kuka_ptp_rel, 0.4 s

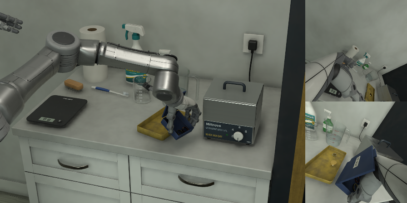R joints 98 18 126 75 -65 -57 -57, 678 -543 88, 6 12 -99, 89 -45 0, 78, tips 11 5 134, 25 98 135, 7 99 135, -12 94 131. L joints 63 38 -26 128 49 -86 129, 629 30 411, 19 -91 -37, -91 -30 27, 104, tips 9 10 133, 25 -112 135, 7 -113 135, -11 -113 131. Torso joints 755. Camera -772 -967 979, 83 30 -47, 33 -95 -2

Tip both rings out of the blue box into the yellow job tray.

R: PTP_REL {A1 -0.52, A2 -2.13, A3 -0.11, A4 -2.62, A5 7.95, A6 -8.65, A7 6.00}
R: GRIP(62.6)
